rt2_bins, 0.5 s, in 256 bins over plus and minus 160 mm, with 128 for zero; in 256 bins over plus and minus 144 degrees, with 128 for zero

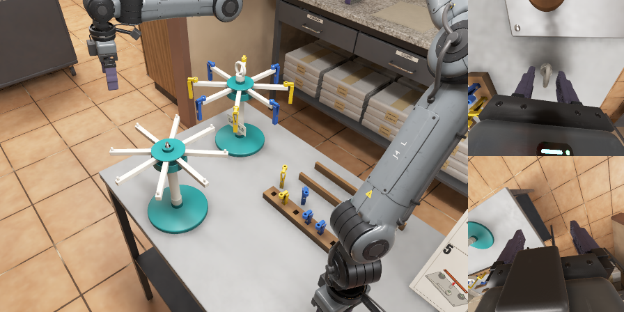R 608 -210 1024, 9 0 -100, 0 -100 0, 94. L 336 598 842, 0 0 -100, 99 11 0, 44. Base. Camera 643 820 1594, -28 -68 -68, -92 39 0

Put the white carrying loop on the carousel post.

0 128 128 128 128 128 128 0 128 128 109 128 128 128 136 128 128 128
